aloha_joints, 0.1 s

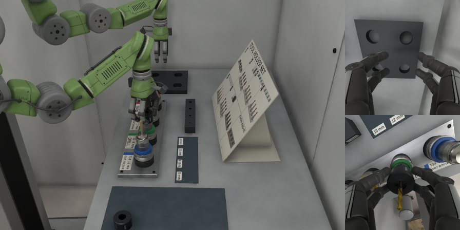R joints -32 -8 55 67 64 -152 -145, 434 27 126, 0 0 -100, -48 -88 0, 37, tips 19 -29 146, 18 24 146, -18 24 146, -18 -30 147. L joints 39 13 63 20 139 120 7, 484 522 119, -1 0 -100, 6 100 0, 51, tips 18 34 147, 18 -34 147, -18 -34 147, -18 34 146. Torso joints 804. Base. Camera 532 -1003 812, 0 83 -55, 100 -1 -3
[0.677, 0.227, 1.106, 0.357, 2.425, 2.094, 0.125, 0.41, 0.018, 0.034, 0.147, 0.018, -0.034, 0.147, -0.018, -0.034, 0.147, -0.018, 0.034, 0.146, -0.566, -0.141, 0.960, 1.177, 1.111, -2.658, -2.539, 0.29, 0.019, -0.029, 0.146, 0.018, 0.024, 0.146, -0.018, 0.024, 0.146, -0.018, -0.030, 0.147, 0.804, 0.000, 0.000, 0.000]

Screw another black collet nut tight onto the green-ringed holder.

[0.677, 0.229, 1.104, 0.356, 2.425, 2.093, 0.125, 0.41, 0.018, 0.034, 0.147, 0.018, -0.034, 0.147, -0.018, -0.034, 0.147, -0.018, 0.034, 0.147, -0.566, -0.139, 0.961, 1.175, 1.110, -2.657, -2.535, 0.27, 0.019, -0.029, 0.146, 0.018, 0.020, 0.146, -0.018, 0.020, 0.146, -0.018, -0.031, 0.146, 0.804, 0.000, 0.000, 0.000]
